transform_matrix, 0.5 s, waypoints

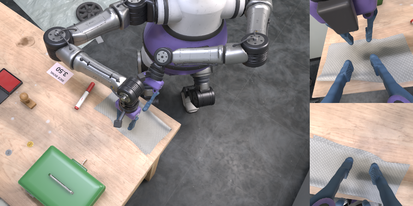R 457 -350 52, 11 -12 -99, -74 -67 0, 40. L 395 -286 64, 56 -51 -65, -67 -74 0, 41. Camera 878 -371 1108, -41 12 -90, 16 98 6
right matrix: 0.659 -0.743 0.114 0.457 -0.733 -0.669 -0.122 -0.350 0.167 -0.003 -0.986 0.052; gripper: 0.040
left matrix: 0.482 -0.670 0.565 0.395 -0.435 -0.742 -0.509 -0.286 0.761 0.000 -0.649 0.064; gripper: 0.041

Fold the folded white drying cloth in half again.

right matrix: 0.645 -0.763 0.042 0.454 -0.762 -0.646 -0.054 -0.353 0.069 0.003 -0.998 0.032
left matrix: 0.482 -0.738 0.472 0.398 -0.532 -0.675 -0.511 -0.287 0.696 -0.005 -0.718 0.038
